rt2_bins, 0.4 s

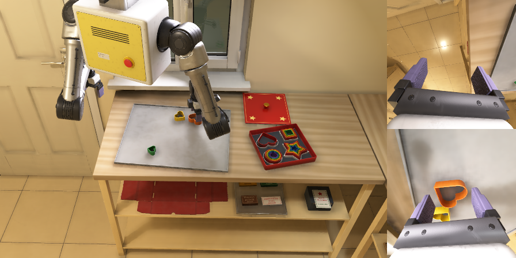R 264 -191 54, 0 0 -100, -77 -63 0, 78. L 111 324 148, 0 0 -100, 0 -100 0, 94. Base. Camera -1067 -747 1319, 66 29 -69, 40 -92 0

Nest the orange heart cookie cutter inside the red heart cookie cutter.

0 127 127 116 128 128 128 42 128 128 128 128 128 128 0 128 128 128
